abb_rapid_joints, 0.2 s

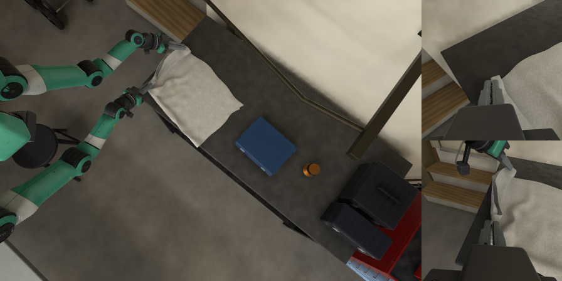R joints -60 36 47 -3 -29 4, 320 345 50, 43 69 -59, 85 -53 0, 3. L joints 43 30 61 32 -49 -43, 487 527 51, 76 17 -63, 21 -98 0, 2. Torso joints 328. Base. Camera 587 -144 1139, 0 19 -98, 100 -6 -1
T_ROB_R: MoveAbsJ [-60.2,36.0,47.2,-3.4,-29.1,4.0], vmax, fine, tool0;
T_ROB_R: g_MoveTo 3.5;
T_ROB_L: MoveAbsJ [43.5,30.2,61.0,31.9,-49.2,-43.1], vmax, fine, tool0;
T_ROB_L: g_MoveTo 2.2;
Set_torso [328.0];
Set_base [0.0,0.0,0.0];

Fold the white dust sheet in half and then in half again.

T_ROB_R: MoveAbsJ [-60.4,37.2,39.4,-4.7,-22.4,5.4], vmax, fine, tool0;
T_ROB_R: g_MoveTo 0.0;
T_ROB_L: MoveAbsJ [43.3,30.3,55.2,33.7,-44.7,-46.4], vmax, fine, tool0;
T_ROB_L: g_MoveTo 0.0;
Set_base [0.1,-0.1,0.0];
